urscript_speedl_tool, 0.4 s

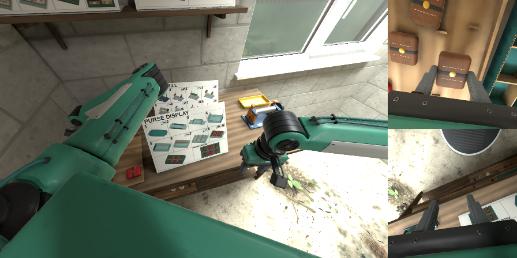R 200 432 190, 0 100 0, -100 0 -2, 52. L -483 590 407, 0 100 0, -27 0 96, 55. Base. Head 17 49. Camera 1535, 0 75 66, 100 0 0

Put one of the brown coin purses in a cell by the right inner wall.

speedl(in_tool([0.000, -0.001, 0.000, 0.00, 0.00, 0.00]), a=5) # right
rq_move(134) # right
speedl(in_tool([-0.046, 0.147, -0.015, 0.00, 0.00, 0.00]), a=5) # left
rq_move(139) # left
set_base([0.000, 0.000, 0.000])
set_head([0.00, 0.00])
